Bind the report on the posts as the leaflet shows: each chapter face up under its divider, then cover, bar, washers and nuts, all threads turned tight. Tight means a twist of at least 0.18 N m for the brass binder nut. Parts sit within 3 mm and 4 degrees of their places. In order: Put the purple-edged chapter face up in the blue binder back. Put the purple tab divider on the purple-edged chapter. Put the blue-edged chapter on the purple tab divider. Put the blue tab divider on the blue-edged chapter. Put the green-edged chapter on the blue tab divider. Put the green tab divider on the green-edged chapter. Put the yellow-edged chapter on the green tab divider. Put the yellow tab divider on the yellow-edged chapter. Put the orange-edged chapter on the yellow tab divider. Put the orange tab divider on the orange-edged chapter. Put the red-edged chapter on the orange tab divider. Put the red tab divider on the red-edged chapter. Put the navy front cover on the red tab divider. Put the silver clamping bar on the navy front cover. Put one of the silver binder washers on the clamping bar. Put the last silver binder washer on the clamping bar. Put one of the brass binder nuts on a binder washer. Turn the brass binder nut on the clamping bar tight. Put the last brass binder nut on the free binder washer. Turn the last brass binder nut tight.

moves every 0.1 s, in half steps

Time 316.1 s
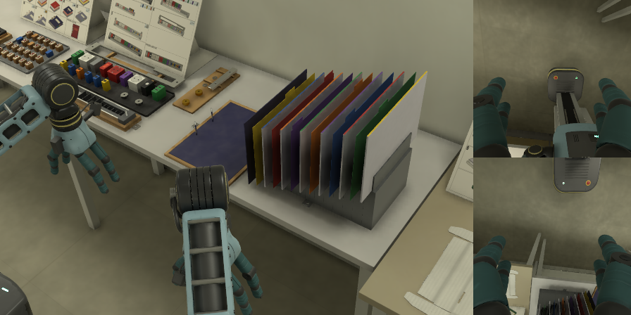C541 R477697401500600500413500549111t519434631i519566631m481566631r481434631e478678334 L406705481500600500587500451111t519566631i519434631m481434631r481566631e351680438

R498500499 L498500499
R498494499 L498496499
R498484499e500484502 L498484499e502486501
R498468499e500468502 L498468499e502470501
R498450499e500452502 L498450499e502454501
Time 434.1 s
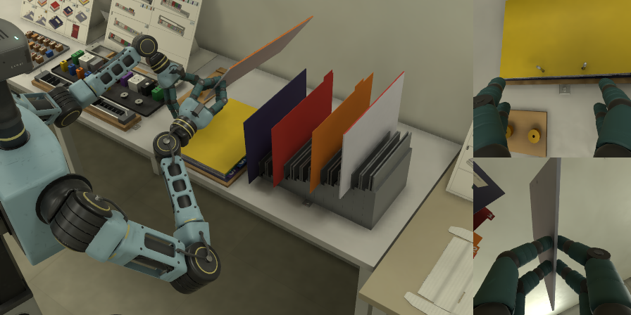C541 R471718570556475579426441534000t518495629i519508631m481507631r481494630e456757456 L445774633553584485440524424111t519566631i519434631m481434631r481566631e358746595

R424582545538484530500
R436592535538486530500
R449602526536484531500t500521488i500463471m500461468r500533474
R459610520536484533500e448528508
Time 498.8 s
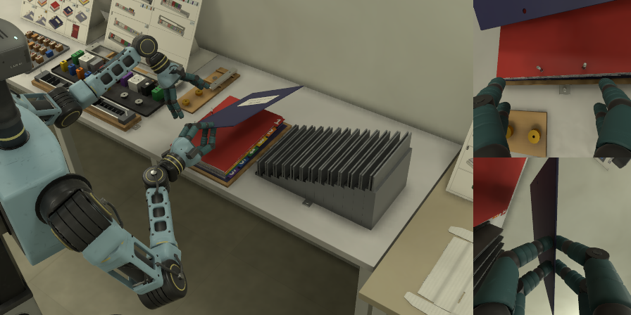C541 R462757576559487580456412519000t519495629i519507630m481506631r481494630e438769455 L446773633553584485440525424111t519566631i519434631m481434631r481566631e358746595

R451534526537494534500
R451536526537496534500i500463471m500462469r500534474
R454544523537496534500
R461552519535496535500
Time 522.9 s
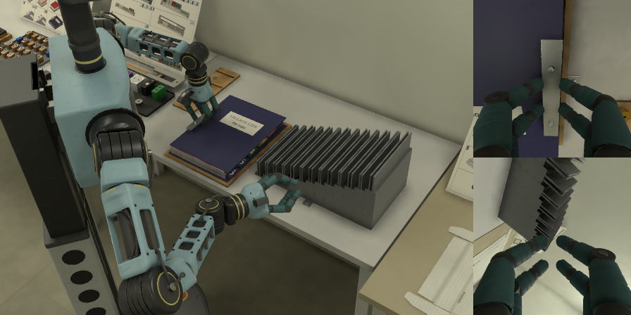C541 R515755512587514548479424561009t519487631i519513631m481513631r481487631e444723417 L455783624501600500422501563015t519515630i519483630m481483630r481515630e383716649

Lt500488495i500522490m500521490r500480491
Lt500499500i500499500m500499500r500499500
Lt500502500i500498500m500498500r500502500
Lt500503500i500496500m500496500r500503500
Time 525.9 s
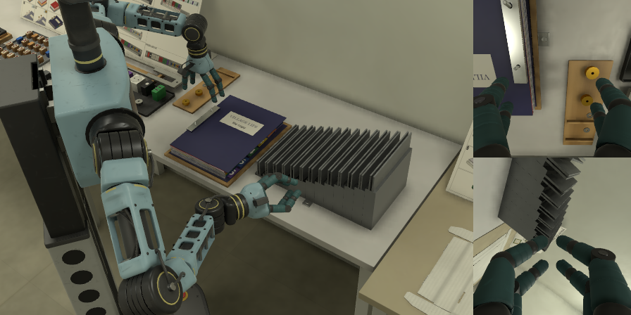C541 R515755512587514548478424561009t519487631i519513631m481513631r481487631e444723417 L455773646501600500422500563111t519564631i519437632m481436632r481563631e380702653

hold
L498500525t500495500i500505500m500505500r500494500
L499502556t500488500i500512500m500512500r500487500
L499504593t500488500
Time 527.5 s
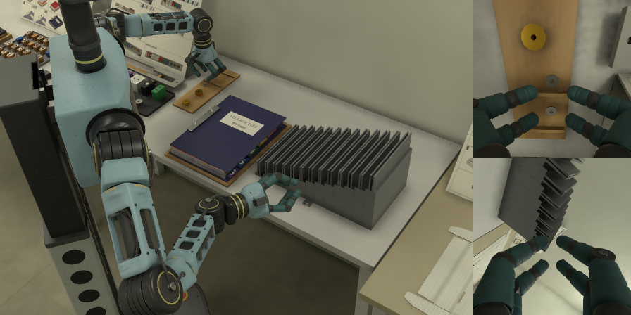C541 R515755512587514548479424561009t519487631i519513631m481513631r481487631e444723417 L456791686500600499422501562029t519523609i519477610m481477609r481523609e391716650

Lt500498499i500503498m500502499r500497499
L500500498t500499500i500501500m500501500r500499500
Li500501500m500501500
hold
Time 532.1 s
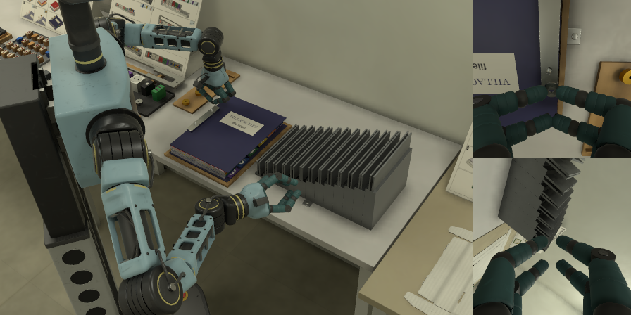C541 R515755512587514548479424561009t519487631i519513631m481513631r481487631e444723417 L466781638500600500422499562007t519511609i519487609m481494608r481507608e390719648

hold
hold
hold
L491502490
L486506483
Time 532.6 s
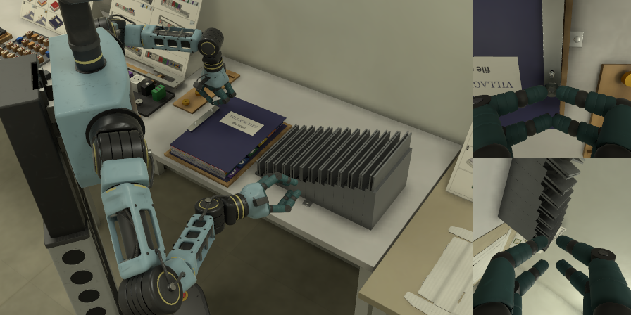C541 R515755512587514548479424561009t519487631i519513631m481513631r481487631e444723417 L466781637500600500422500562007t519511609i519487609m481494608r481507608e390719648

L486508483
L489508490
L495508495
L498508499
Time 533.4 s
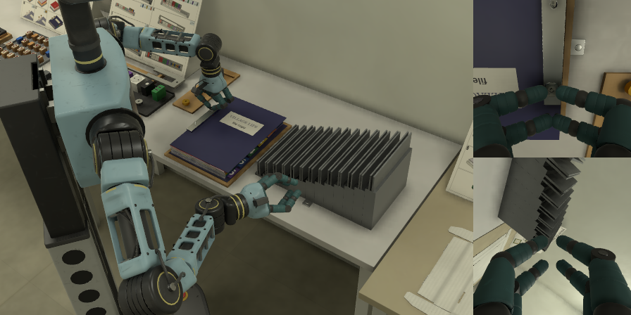C541 R515755512587514548478424561009t519487631i519513631m481513631r481487631e444723417 L464784635500600500422500562007t519511609i519487609m481494608r481507608e389720648

L498516499
hold
hold
hold
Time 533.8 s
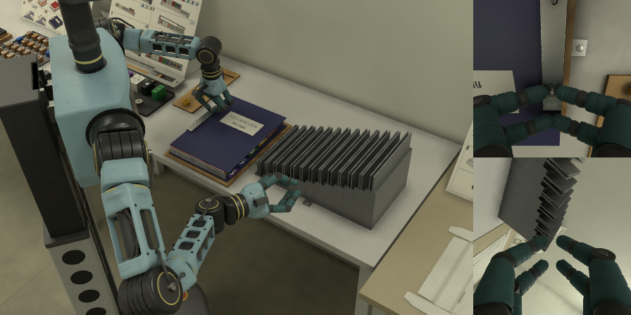C541 R515755512587514548478424561009t519487631i519513631m481513631r481487631e444723417 L464787635500600500422500562007t519511609i519487609m481494608r481507608e389721647

hold
Lt500498499i500503498m500501499r500499499
Lt500500501i500501500m500501500r500500501
Lt500502500i500498500m500498500r500502500
Lt500505500i500495500m500495500r500504500
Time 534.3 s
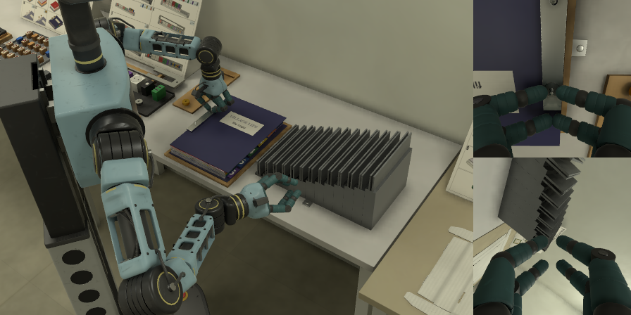C541 R515755512587514548478424561009t519487631i519513631m481513631r481487631e444723417 L464787635500600500422500562009t519512609i519487609m481493608r481508608e389721647

Lt500510499i500490500m500488500r500511500
Lt500507500i500494500m500489501r500511501
Lm500491501
hold
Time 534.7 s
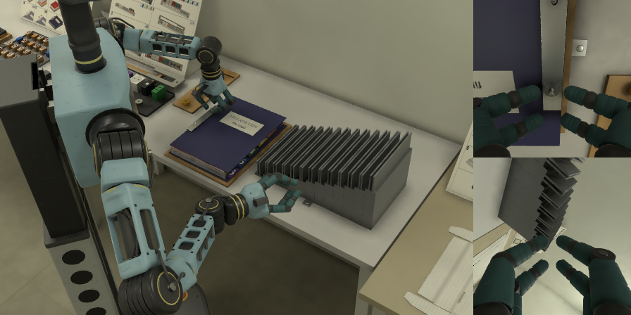C541 R515755512587514548478424561009t519487631i519513631m481513631r481487631e444723417 L464787635500600500422500562023t519520609i519480609m481482609r481518609e389721647

L498486500t500501500i500499500m500497500r500503500
L499464502500498500500m500498500
L495454524500484500500r500502500
L493464557500462500500
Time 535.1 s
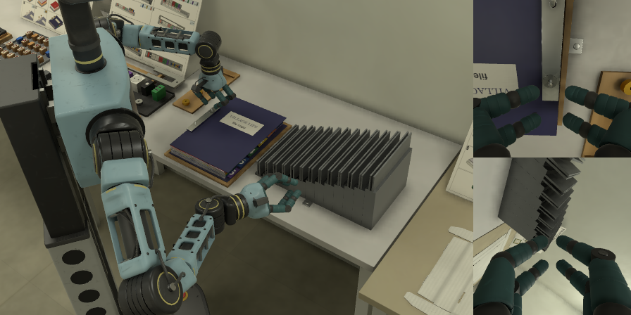C541 R515755512587514548478424561009t519487631i519513631m481513631r481487631e444723417 L464782637500600500419500559025t519521609i519479609m481479609r481521609e389719648

L489482593500438500500
L487496620500422500500
L485502635500412500500
L484502641502408500500
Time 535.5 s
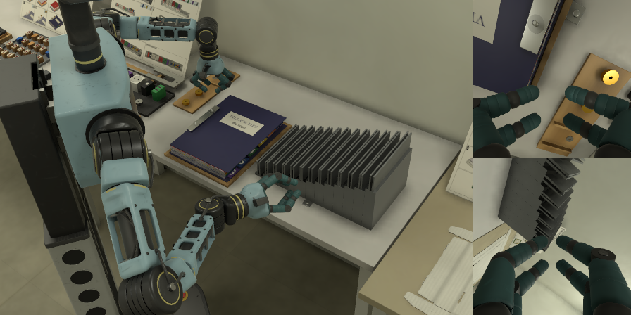C541 R515755512587514548478424561009t519487631i519513631m481513631r481487631e444723417 L462781656500600499402500519025t519521609i519479609m481479609r481521609e387715650

L483504639502408500500
L484508631502412500500
L484514617502420500500
L488522599502432500500
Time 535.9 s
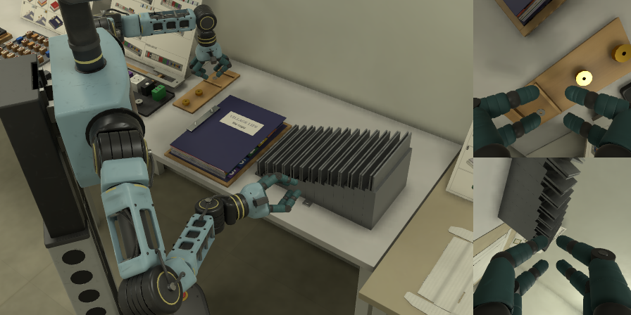C541 R515755512587514548478424561009t519487631i519513631m481513631r481487631e444723417 L460783677500600499404500471025t519521609i519479609m481479609r481521609e389716650

L490528587502442501500
L492534578502448501500
L493536574504450501500
L493534567504454499500
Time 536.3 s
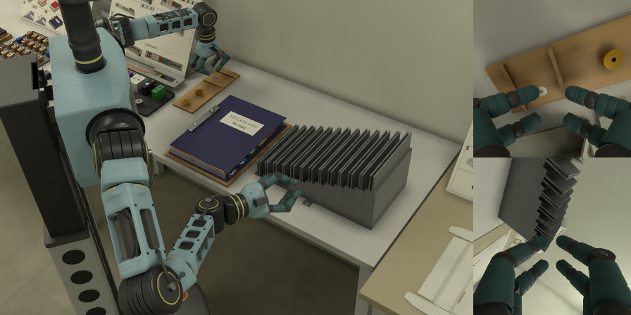C541 R515755512587514548479424561009t519487631i519513631m481513631r481487631e444723417 L459788690500600498417499444025t519521609i519479609m481479609r481521609e396720648

L493528551504464499500
L497516530
hold
hold
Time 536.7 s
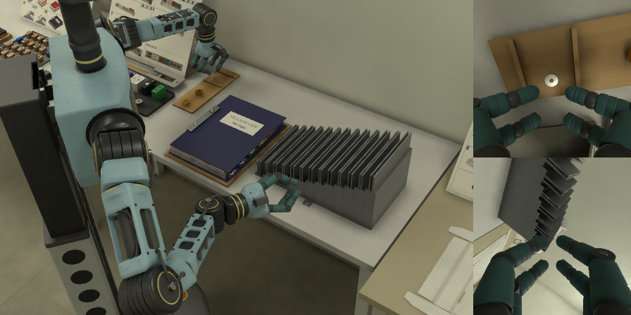C541 R515755512587514548479424561009t519487631i519513631m481513631r481487631e444723417 L458791696501600500425500434025t519521609i519479609m481479609r481521609e401722647

hold
hold
L500516498t500499499i500502499m500502499r500498499
L500532500t500497498i500505497m500504498r500496498
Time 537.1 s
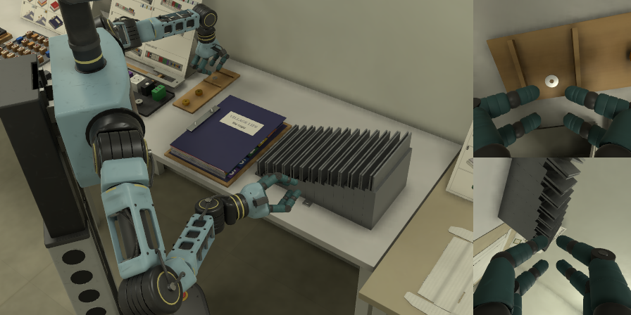C541 R515755512587514548478424561009t519487631i519513631m481513631r481487631e444723417 L458792696500600500425500434024t519520609i519480609m481480608r481520609e401722647

L500540500t500499499i500502499m500501499r500499499
L500532500t500500501i500500501m500500501r500500501
L500520498
hold
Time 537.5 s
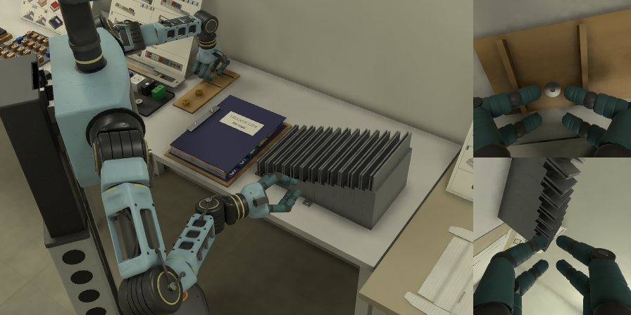C541 R515755512587514548479424561009t519487631i519513631m481513631r481487631e444723417 L459797696500600500425500434022t519520609i519481609m481481609r481520609e403724646

Li500499500
L500502498500498502500t500495500i500505500m500505500r500495500
hold
Lt500495500m500505500r500495500
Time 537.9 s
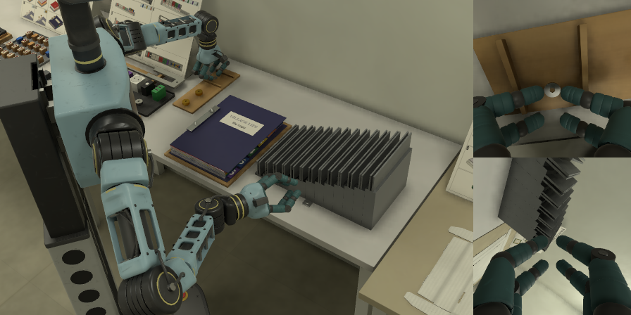C541 R515755512587514548478424561009t519487631i519513631m481513631r481487631e444723417 L459797696500600500425500434014t519515609i519485608m481484609r481516609e404724646

Lt500495500i500505500m500505500r500495500
L498500499t500496501i500504501m500505500r500495500
Lt500496501i500504501m500505500r500495500
Lt500496501i500504501m500505500r500495500
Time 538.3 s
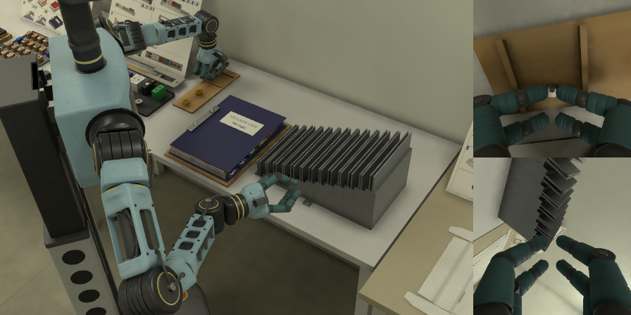C541 R515755512587514548478424561009t519487631i519513631m481513631r481487631e444723417 L459797696500600500425500433007t519511609i519488609m481490609r481511609e404724646

Lt500501500i500499500m500505500r500495500
Lm500505500r500495500
Lt500499499i500501499m500501500r500499500
Lt500497499i500504499m500501498r500499498
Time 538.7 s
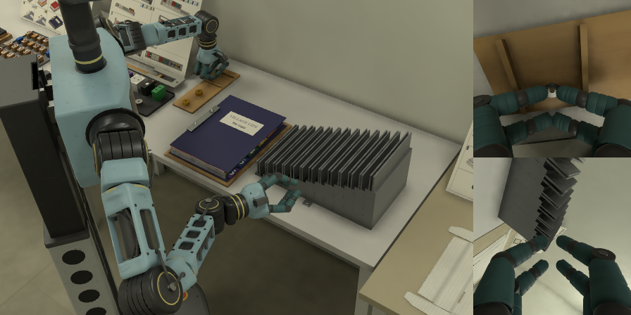C541 R515755512587514548479424561009t519487631i519513631m481513631r481487631e444723417 L459797696500600500425500433007t519511609i519488609m481493609r481507609e404724646

Lt500496499i500505498m500502497r500498497
hold
hold
L500494498
L500484498
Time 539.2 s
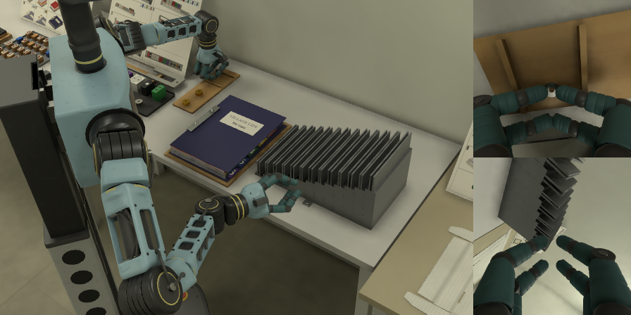C541 R515755512587514548478424561009t519487631i519513631m481513631r481487631e444723417 L459797696500600500425500433007t519511609i519488609m481494608r481507608e404724646

L500470498500502500500
L498458492500506500500
L497452468500518500500
L494450440500532500500
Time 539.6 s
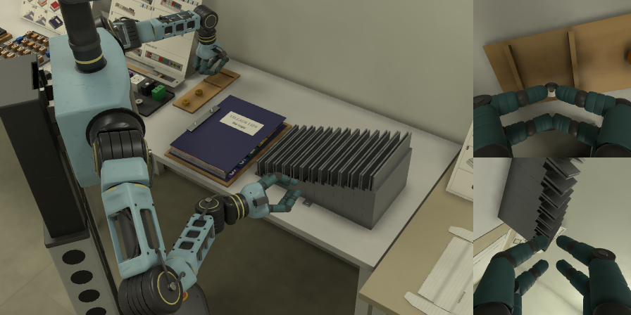C541 R515755512587514548478424561009t519487631i519513631m481513631r481487631e444723417 L459791694500600500422500438007t519511610i519488610m481494607r481507608e400722647

L492450414500544500500
L490452398500552500500
L490454389498558500500
L492458387496560501500
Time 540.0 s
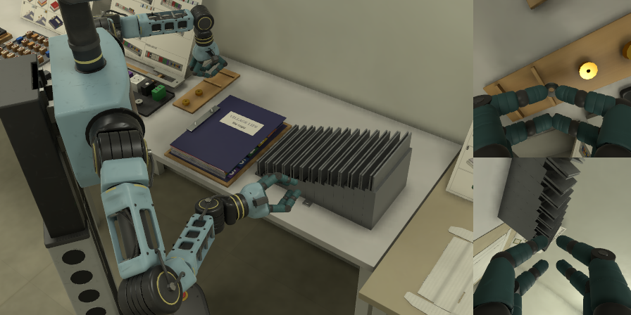C541 R515755512587514548478424561009t519487631i519513631m481513631r481487631e444723417 L457783678500600502407501462007t519511610i519488610m481494607r481507608e388717649

L492468387496560501500
L492480389496558501500
L491490391496558501500
L491498391498558500500
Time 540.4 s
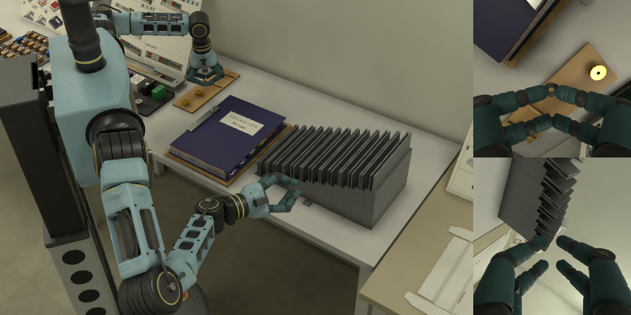C541 R515755512587514548478424561009t519487631i519513631m481513631r481487631e444723417 L456780661500600501400500494007t519511610i519488610m481494607r481507608e382712650

L489502392498558500500
L491502391498558500500
L491502393498556500500
L491502393498556500500
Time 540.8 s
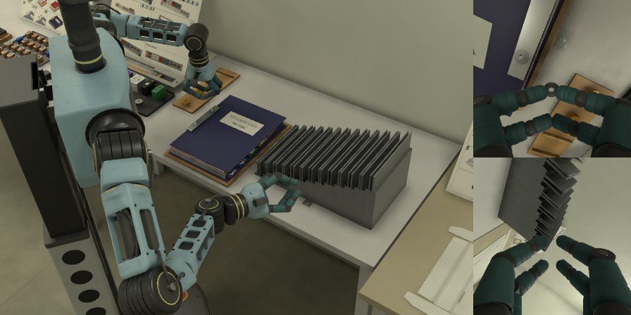C541 R515755512587514548479424561009t519487631i519513631m481513631r481487631e444723417 L455781643500600501403500526007t519511610i519488610m481494607r481507608e380710650

L491502393498556500500
L492502395498556500500
L492502403498552500500
L493502417498546500500
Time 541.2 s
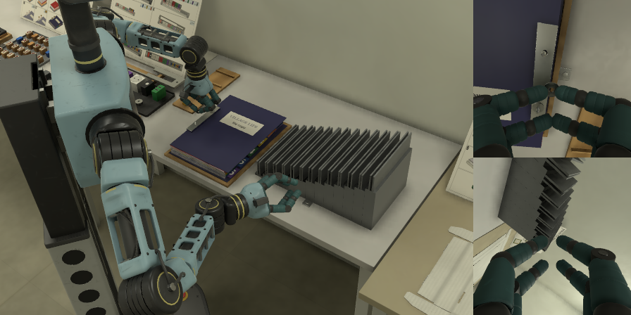C541 R515755512587514548479424561009t519487631i519513631m481513631r481487631e444723417 L454781627500600501416499554007t519511610i519488610m481494607r481507608e382713650

L495500444498530500500
hold
hold
L499500496498502499500
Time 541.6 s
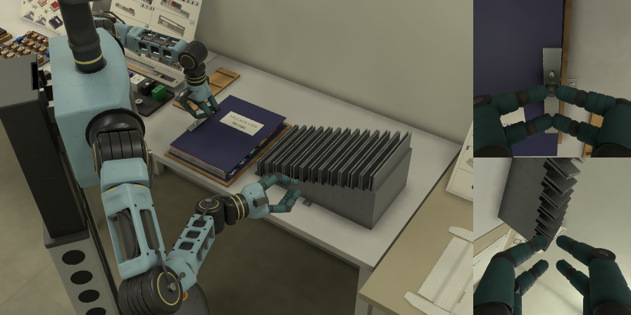C541 R515755512587514548479424561009t519487631i519513631m481513631r481487631e444723417 L453781622500600501422499562006t519511610i519488610m481494607r481507608e383715649

hold
hold
hold
L489502490
L484504483
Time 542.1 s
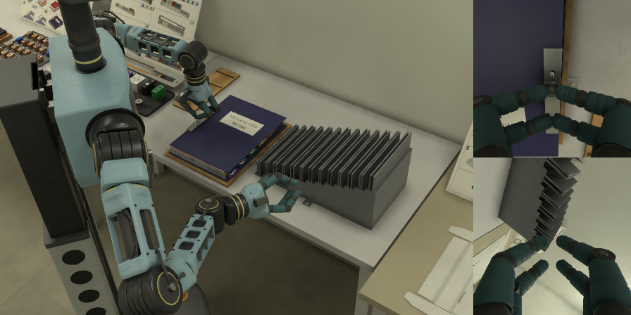C541 R515755512587514548479424561009t519487631i519513631m481513631r481487631e444723417 L453781621500600500422500562006t519511610i519488610m481494607r481507608e383715649

L484506483
L489506490
L495508495
L500508498
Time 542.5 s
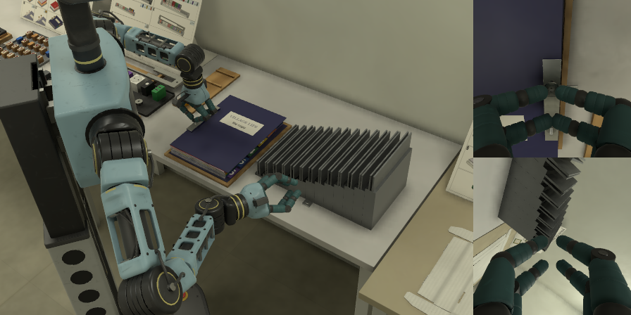C541 R515755512587514548478424561009t519487631i519513631m481513631r481487631e444723417 L452783619500600500422500562006t519511610i519488610m481494607r481507608e382715649

L500508500
L500510500
L498514499
L498518499
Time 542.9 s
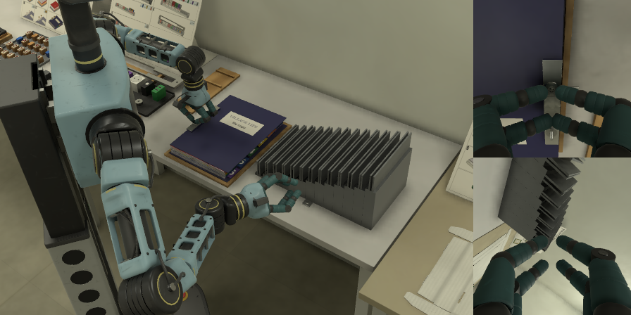C541 R515755512587514548479424561009t519487631i519513631m481513631r481487631e444723417 L452784619500600500422500562006t519511610i519488610m481494607r481507608e382716648

L498514499
hold
hold
hold
L498500499t500498498i500504497m500501499
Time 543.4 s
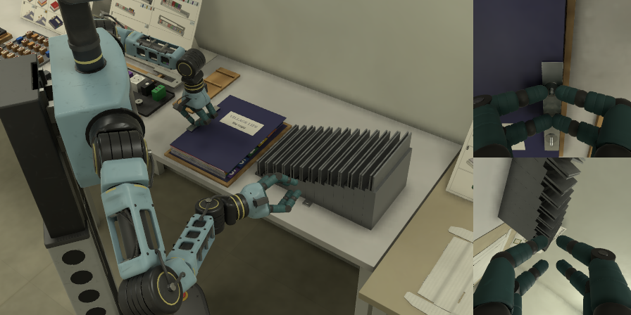C541 R515755512587514548479424561009t519487631i519513631m481513631r481487631e444723417 L452786619500600500422500562006t519511610i519488610m481494607r481507608e382717648

Lt500499500i500502499m500501500r500499500
Lt500501500i500499500m500499500r500501500
Lt500504500i500496500m500497500r500504500
Lt500506500i500494500m500494500r500506500
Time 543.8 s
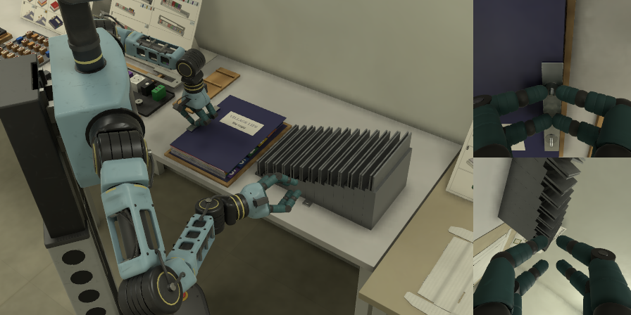C541 R515755512587514548479424561009t519487631i519513631m481513631r481487631e444723417 L452786619500600500422500562008t519512610i519487610m481493608r481508608e382717648

Lt500509500i500492500m500488501r500511501
Lt500506500i500495500r500510501
hold
Li500499499
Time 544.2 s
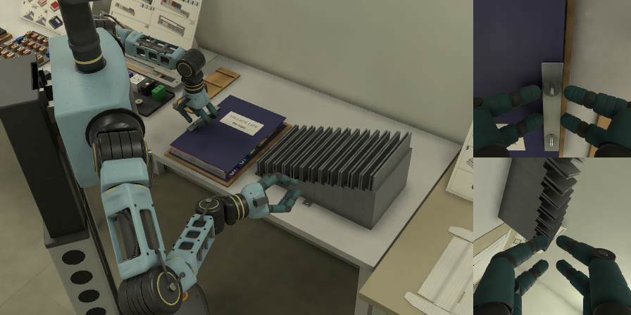C541 R515755512587514548479424561009t519487631i519513631m481513631r481487631e444723417 L452786619500600500422500562023t519520610i519480610m481482609r481518609e382717648

Lm500498500
L498496500t500505500i500495500m500494501r500506501
L499476502
L498456511
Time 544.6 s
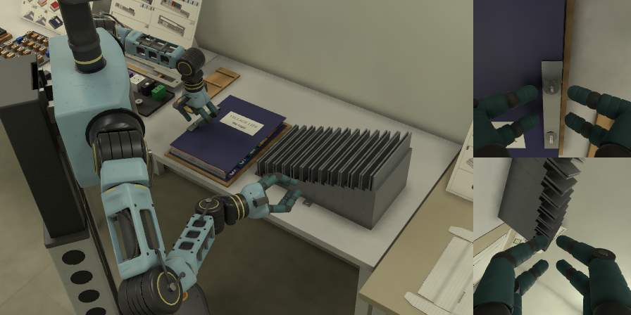C541 R515755512587514548478424561009t519487631i519513631m481513631r481487631e444723417 L452785620500600500422500562031t519524610i519477609m481477610r481524610e382716648

L498458544
L498474581m500499500r500501500e495426524
L498492613e489422521
L499500634e489440513
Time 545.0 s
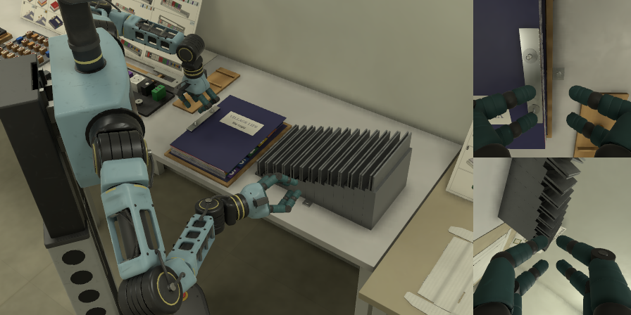C541 R515755512587514548478424561009t519487631i519513631m481513631r481487631e444723417 L452781633500600499422500562033t519525610i519475610m481475610r481525610e381706652

L499502642
L498504640
L497512626
L497522610
